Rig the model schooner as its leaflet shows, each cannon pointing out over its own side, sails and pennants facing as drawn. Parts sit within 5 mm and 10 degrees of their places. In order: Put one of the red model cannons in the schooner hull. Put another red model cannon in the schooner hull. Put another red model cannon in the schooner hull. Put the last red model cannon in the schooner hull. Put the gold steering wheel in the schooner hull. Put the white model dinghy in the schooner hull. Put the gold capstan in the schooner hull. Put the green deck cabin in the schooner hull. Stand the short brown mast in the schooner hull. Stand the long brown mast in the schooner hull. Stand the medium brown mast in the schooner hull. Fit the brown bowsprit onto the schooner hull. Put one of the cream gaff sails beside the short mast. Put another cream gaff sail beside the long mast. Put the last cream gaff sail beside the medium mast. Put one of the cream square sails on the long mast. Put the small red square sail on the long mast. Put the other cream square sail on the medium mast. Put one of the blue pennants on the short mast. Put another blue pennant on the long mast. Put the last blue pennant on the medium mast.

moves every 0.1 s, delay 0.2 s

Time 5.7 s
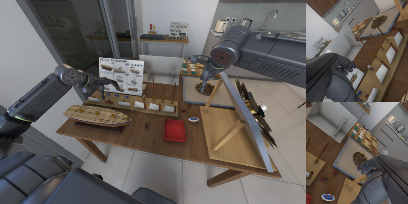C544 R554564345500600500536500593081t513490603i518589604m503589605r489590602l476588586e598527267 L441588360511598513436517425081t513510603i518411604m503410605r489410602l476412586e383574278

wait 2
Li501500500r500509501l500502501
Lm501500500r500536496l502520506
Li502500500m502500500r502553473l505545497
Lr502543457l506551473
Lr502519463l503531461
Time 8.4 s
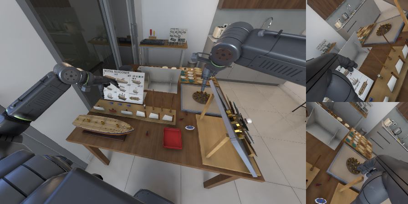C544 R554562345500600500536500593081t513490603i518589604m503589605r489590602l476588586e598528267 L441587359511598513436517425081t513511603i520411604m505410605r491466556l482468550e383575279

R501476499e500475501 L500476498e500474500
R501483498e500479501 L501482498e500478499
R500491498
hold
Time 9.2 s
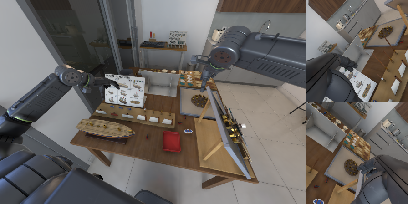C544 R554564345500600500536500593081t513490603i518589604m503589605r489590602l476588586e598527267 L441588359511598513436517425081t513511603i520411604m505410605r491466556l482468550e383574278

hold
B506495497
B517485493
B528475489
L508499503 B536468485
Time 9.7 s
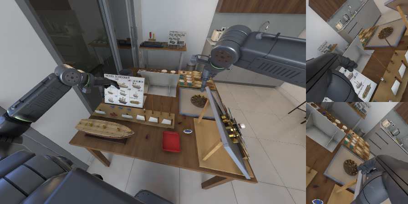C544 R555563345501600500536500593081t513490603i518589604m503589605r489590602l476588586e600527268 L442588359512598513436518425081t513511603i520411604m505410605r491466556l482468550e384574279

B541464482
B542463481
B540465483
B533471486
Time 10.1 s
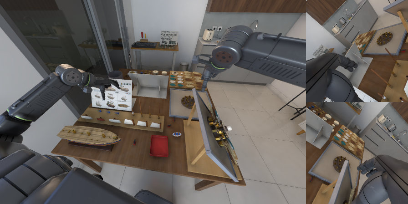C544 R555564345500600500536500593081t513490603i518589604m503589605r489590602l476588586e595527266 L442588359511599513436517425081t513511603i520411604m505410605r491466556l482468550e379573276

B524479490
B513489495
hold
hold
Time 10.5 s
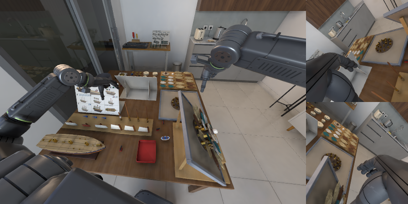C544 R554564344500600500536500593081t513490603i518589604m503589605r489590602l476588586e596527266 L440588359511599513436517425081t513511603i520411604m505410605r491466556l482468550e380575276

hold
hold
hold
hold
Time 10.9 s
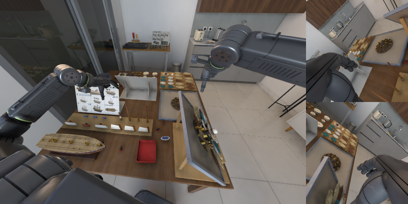C544 R554563345501600500536500593081t513490603i518589604m503589605r489590602l476588586e600527267 L441588359512598513436518425081t513511603i520411604m505410605r491466556l482468550e384575279

hold
hold
hold
hold
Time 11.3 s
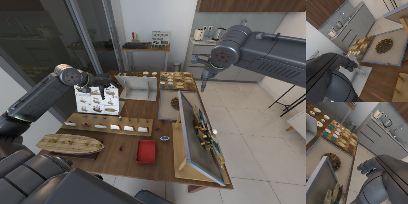C544 R554564345500600500536500593081t513490603i518589604m503589605r489590602l476588586e598527267 L441588359511599513436517425081t513511603i520411604m505410605r491466556l482468550e382574278

hold
hold
L501511494500504501500t500497501i500506501m500503500
L500525488500508501500t500491501i500512501m500509500
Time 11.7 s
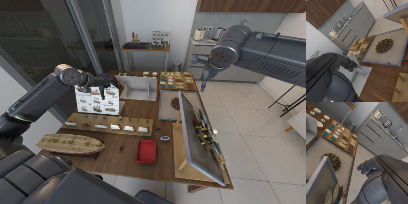C544 R555564345500600500536500593081t513490603i518589604m503589605r489590602l476588586e598527267 L441588359511598513436517425081t513511603i520411604m505410605r491466556l482468550e383574278

L500543482499512502500t500488501i500514501m500512500
L500555478499516503500t500488500i500511500m500512500
L501562476499518503500t500489500i500511500m500512500
L502564475499519503500t500488500i500511500m500512500
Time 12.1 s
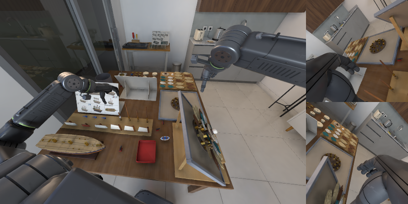C544 R554564345500600500536500593081t513490603i518589604m503589605r489590602l476588586e598527267 L441595357511599512430516430069t513502605i520423606m505419605r491466556l482468550e383579275

L502565474498520504500t500488500i500506500m500512500e504517484
L501565473498520504500t500495500i500505500m500505500e504514487
L500564474498521504500t500497500m500504500
L499564474499521504500t500501500m500501500
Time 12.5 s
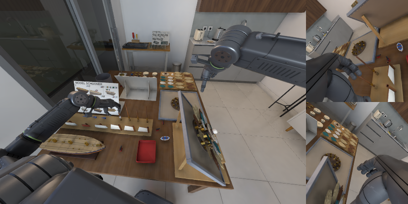C544 R554564345500600500536500593081t513490603i518589604m503589605r489590602l476588586e598527267 L441620348509599508414512450038t513486605i520436606m505436605r491466556l482468550e385588268

L499564474499522504500t501488498i500506499m500507499r500500499l500499499
L499565474498523504500t500498500i500501500m500501500r500500499l500499500
L499565475498524504500t500492499i500504499m500504499
L499565476498524504500t499503500i500498500m500498500r500500501
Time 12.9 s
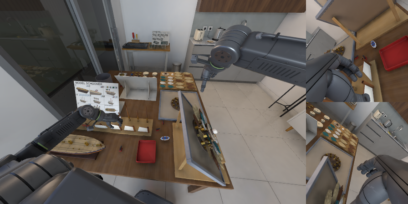C544 R554564345500600500536500593081t513490603i518589604m503589605r489590602l476588586e598527267 L441643339506600504404507473028t513481604i520441605m505440605r492466555l482467550e387593265

L499564479499522504500i500498500l500501500
L501561482499519504500t500504501
L501551486500514503500
L501539491500509502500
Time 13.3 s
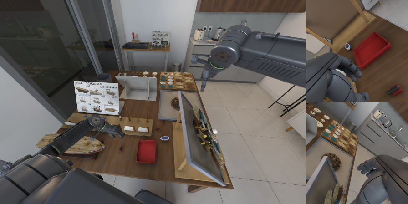C544 R554564345500600500536500593081t513490603i518589604m503589605r489590602l476588586e598527267 L440666332503600500400503500030t513482604i520439605m505439605r492466556l482467550e392600267

L500522495
hold
L500502498
hold
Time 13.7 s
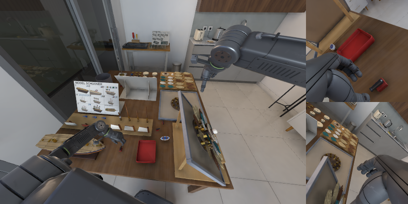C544 R554564345500600500536500593081t513490603i518589604m503589605r489590602l476588586e598527267 L440679329501600500401501510032t513483605i520439605m505439605r492466556l482468550e398606269

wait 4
L500499500
hold
hold
hold
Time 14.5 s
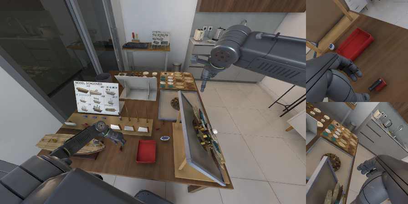C544 R554564345500600500536500593081t513490603i518589604m503589605r489590602l476588586e598527267 L440679329500600500401500510032t513483605i520439605m505439605r492466556l482468550e398606269

L501506493
L501513487500499501500
L501520484500498501500
L501523486
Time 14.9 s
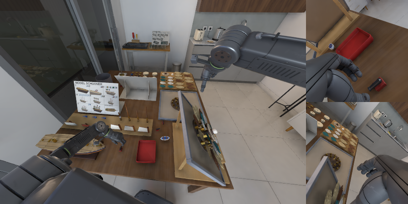C544 R554564345500600500536500593081t513490603i518589604m503589605r489590602l476588586e598527267 L440680328500600500400500510032t513483605i520439605m505439605r492466556l482468550e398606269

L501523489
L501520494500499500500
L501512497
L501505498
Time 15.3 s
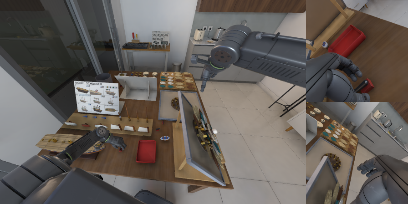C544 R554564345500600500536500593081t513490603i518589604m503589605r489590602l476588586e598527267 L440688324500600500400500508032t513483605i520439605m505439605r492466556l482468550e400609266

hold
hold
hold
hold
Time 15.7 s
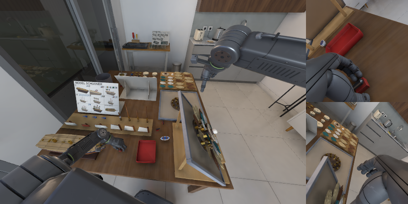C544 R554564345500600500536500593081t513490603i518589604m503589605r489590602l476588586e598527267 L440690323500600500400500508032t513483605i520439605m505439605r492466556l482468550e402610266

L500499499t500493499i500504500m500504500
hold
L500499498t500494500i500505500m500504500
Lt500497500i500504500m500504500
Lt500497500i500504500m500504500
Lt500497500i500505500m500504500
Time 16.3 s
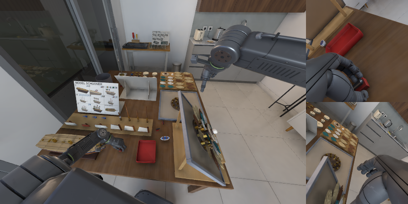C544 R554564345500600500536500593081t513490603i518589604m503589605r489590602l476588586e598527267 L440690323500600500400500508022t513477604i520443605m505442605r492466556l482468550e401610266

Lt500497500i500505500m500504500
Lt500501500i500499500m500504500
Lt500496499i500501500m500501500r500500499
Lt501491498i499503499m500502499r500500498l500499498
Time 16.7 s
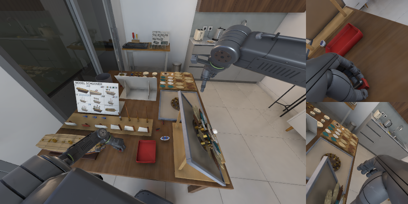C544 R554564345500600500536500593081t513490603i518589604m503589605r489590602l476588586e598527267 L440690323500600500400500508016t513475605i520447606m505447605r492466556l482468550e401610266

Lt501487496i499506498m500503498r500500497l501500498
Lt501489497l501499498
L500493499t501486495i499507497m500506497r500500498l501499498
L500483498500499500500t501486495i499508497m499507497r500500498
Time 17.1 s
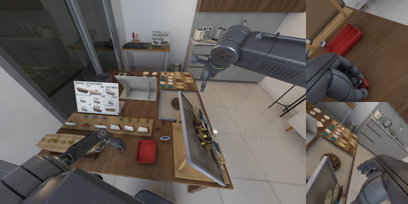C544 R554564345500600500536500593081t513490603i518589604m503589605r489590602l476588586e598527267 L440690323500600500400500508014t513474604i520447605m505447605r492466554l482467548e401610266

L499474498500496500500t501485495i499509497r500500498l500500498
L498471497500491500500m499507497r500500498l500500498
L496472497500485500500
L495475496500481500500r500500498l500500498
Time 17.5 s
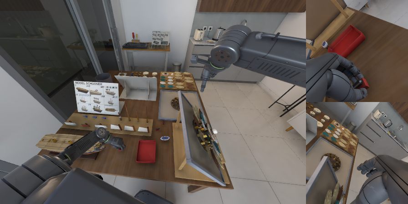C544 R554564345500600500536500593081t513490603i518589604m503589605r489590602l476588586e598527267 L440686323500600500400500506013t513473604i520448605m505447605r492466552l482466546e399608264

L494478495500478500500
L494481494500477500500
L494483493500476500500r500499498l500499499
L493485493500476500500
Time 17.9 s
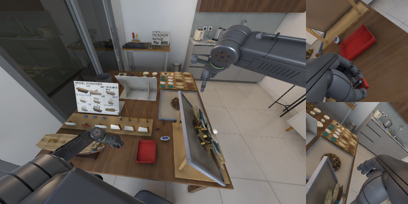C544 R554564345500600500536500593081t513490603i518589604m503589605r489590602l476588586e598527267 L438677322500600500401499486013t513473604i520448605m505447605r492466549l482466544e393603258

L492486492500476500500
L492487492500476500500
L492488492500476500500
L492488491500475500500
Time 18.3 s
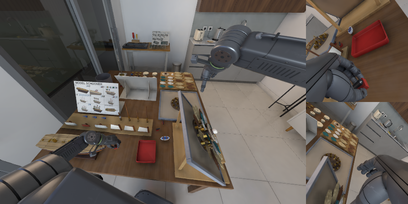C544 R554564345500600500536500593081t513490603i518589604m503589605r489590602l476588586e598527267 L436672320499600499409499459013t513473604i520448605m505447605r492466548l482465543e390599249

L491489491501475500500r500499499
L491489490501476500500
L490489489500476500500
L490489489500476500500
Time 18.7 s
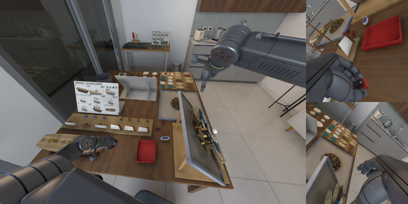C544 R554564345500600500536500593081t513490603i518589604m503589605r489590602l476588586e598527267 L433668318500600499425499434013t513473604i520448605m505447605r492465547l482465543e390599239

L489489489500476500500
L489490489500476501500
L489490488500476501500
L489490487500476501500
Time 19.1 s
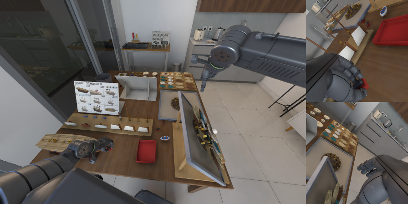C544 R554564345500600500536500593081t513490603i518589604m503589605r489590602l476588586e598527267 L429664315501600499447500415013t513473604i520448605m505447605r492465547l482465543e396601227

L488490486500476501500
L487490485500475500500
L486491484500475500500e538511473
L485491483500476500500e538510476
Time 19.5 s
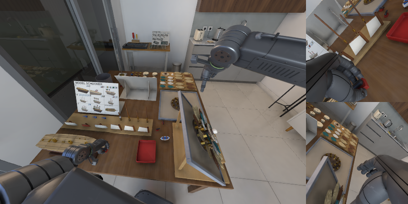C544 R554564345500600500536500593081t513490603i518589604m503589605r489590602l476588586e598527268 L425661311500600499473499404013t513473604i520448605m505447605r492465547l482465543e405605217

L483491483500476501500
L482490482500476501500
L481490480500476501500
L480490478500476501500
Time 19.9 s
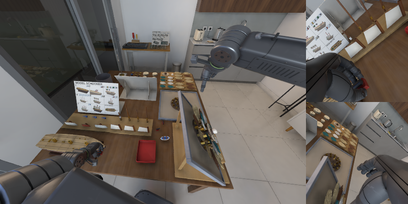C544 R554564345500600500536500593081t513490603i518589604m503589605r489590602l476588586e598527268 L420658305501600499502499400013t513473604i520448605m505447605r492465547l482465543e418608208

L478490477500476501500e519494483
L476490475500476500500e506486483
L474491474500476500500e497480482
L471491472500476500500e494478482
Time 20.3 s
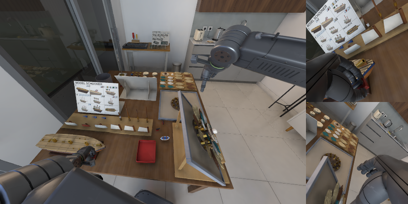C544 R554564345500600500536500593081t513490603i518589604m503589605r489590602l476588586e598527268 L413654299500600500530499405013t513473604i520448605m505447605r492465547l482465543e428608202

L468491471500476501500e492477483
L465492469500476501500e495478484
L461493467500476501500e494476485
L458494464500476500500e494475485
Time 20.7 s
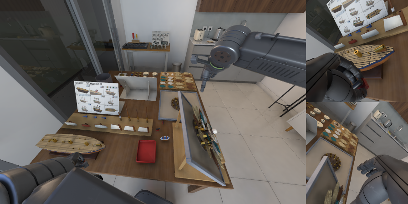C544 R554564345500600500536500593081t513490603i518589604m503589605r489590602l476588586e598527268 L403651290501600500556499417013t513473604i520448605m505447605r492465547l482465543e426601196

L455495461500475500500e493473486
L451497458500475500500e497478488
L448499457500476501500
L446501456500476501500
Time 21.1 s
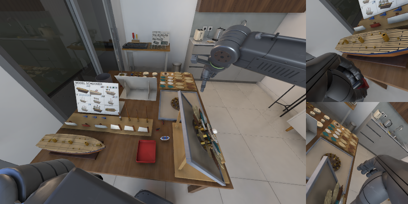C544 R555564345500600500536500593081t513490603i518589604m503589605r489590602l476588586e598527268 L389649278501600500577499437013t513473604i520448605m505447605r492465547l482465543e424592190

L445502457499476501500
L443503459499475500500
L443504463499476501500e495511508
L444505465500476501500e500525515
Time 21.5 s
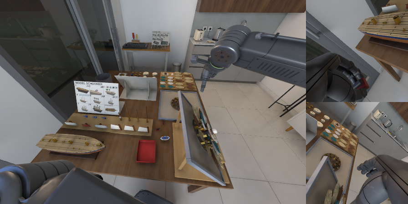C544 R555564345500600500536500593081t513490603i518589604m503589605r489590602l476588586e598527268 L371650264501600500592499461013t513473604i520448605m505447605r492465547l482465543e424588188

L447506467500476501500e505539524
L450508469500475500500e500540529
L452509471499475500500
L454508472499475501500
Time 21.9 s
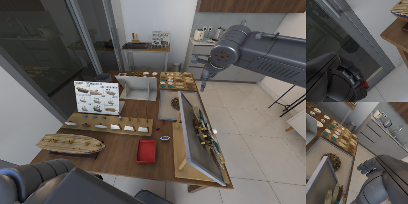C544 R555564345500600500536500593081t513490603i518589604m503589605r489590602l476588586e598527268 L351651252501600500599499489013t513473604i520448605m505447605r492465547l482465543e424594192

L456507473499476501500
L459506475499477501500
L464505480499479501500
L472503484499483501500
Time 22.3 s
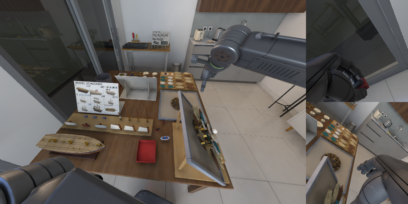C544 R555564345500600500536500593081t513490603i518589604m503589605r489590602l476588586e598527268 L335654242501600501598499518013t513473604i520448605m505447605r492465547l482465543e419602201

L481501490500488501500
hold
L497500498
hold
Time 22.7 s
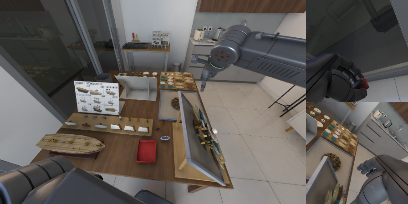C544 R555564345500600500536500593081t513490603i518589604m503589605r489590602l476588586e598527268 L325655236500600500592499539013t513473604i520448605m505447605r492465547l482465543e412603207

hold
hold
hold
B500500499
B501499492
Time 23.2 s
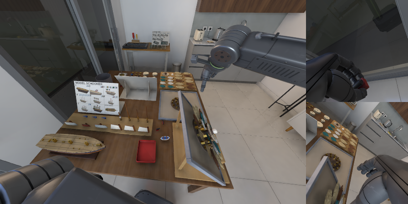C544 R555564345500600500536500593081t513490603i518589604m503589605r489590602l476588586e598527268 L323655236500600500591500541013t513473604i520448605m505447605r492465547l482465543e411603208

B502497480
B503495466
B504493453
B505491442
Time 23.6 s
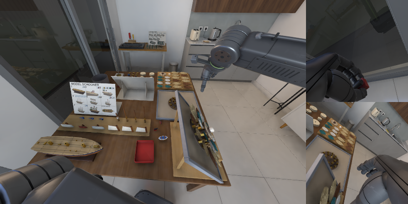C544 R555564345500600500536500593081t513490603i518589604m503589605r489590602l476588586e598527269 L324656236500600500591500541013t513473604i520448605m505447605r492465547l482465543e412603207

B506489434
B506489429
B506489428
B505489430
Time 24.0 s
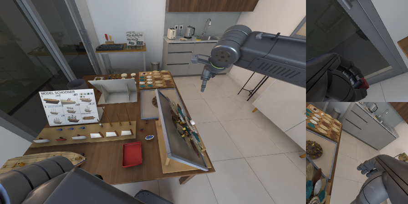C544 R555564345500600500536500593081t513490603i518589604m503589605r489590602l476588586e597527270 L324655236500600500591500541013t513473604i520448605m505447605r492465547l482465543e411603205

B505490435
B505491443
B504493453
B503495466
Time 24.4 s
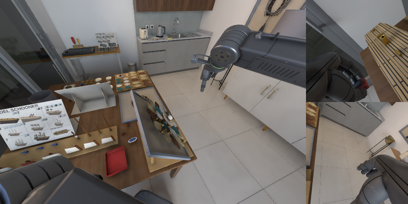C544 R554564345500600500536500593081t513490603i518589604m503589605r489590602l476588586e596527270 L323655236500600500591500541013t513473604i520448605m505447605r492465547l482465543e411603206

B502497480
hold
hold
hold
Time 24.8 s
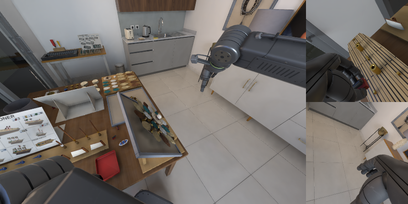C544 R554564345500600500536500593081t513490603i518589604m503589605r489590602l476588586e598527268 L323655236500600500591500541013t513473604i520448605m505447605r492465547l482465543e411603208

hold
hold
hold
L503506499
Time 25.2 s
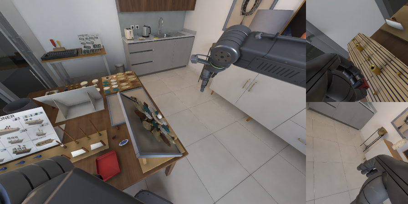C544 R555564345500600500536500593081t513490603i518589604m503589605r489590602l476588586e599527268 L324655236500600500591500541013t513473604i520448605m505447605r492465547l482465543e412603208

L504514499
L504520499
L503520499
L502515499
